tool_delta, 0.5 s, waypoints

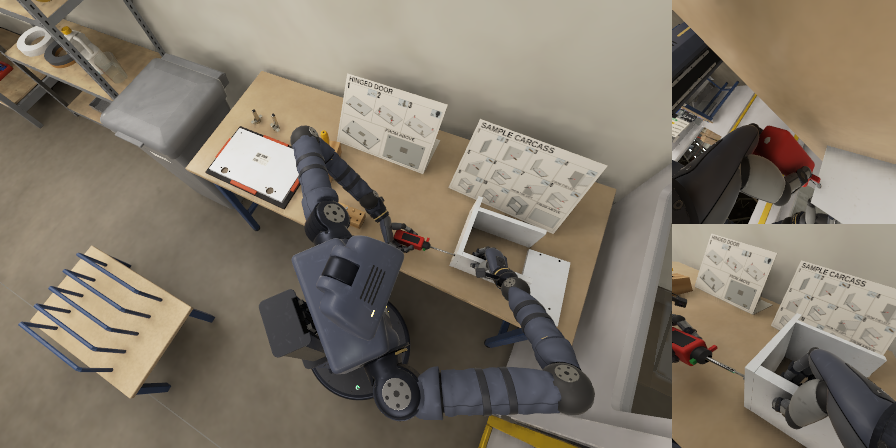R 343 1169 354, -36 91 19, 32 -8 95, 9, tips 15 32 124, 20 57 125, 3 55 124, -13 53 121, -28 51 109. L 144 1187 439, 92 2 -39, 31 -65 70, 26, tips 41 -28 120, 18 -73 125, 3 -64 122, -12 -65 121, -28 -67 109. Base. Camera 1282, -10 91 40, 99 11 0

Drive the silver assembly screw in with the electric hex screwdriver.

R507496517502502499491t507547472i500473486m502487494r501494498l501499500 L496502512500498500483t483460481i502531490m501508498r500500500l500500500 B500500500
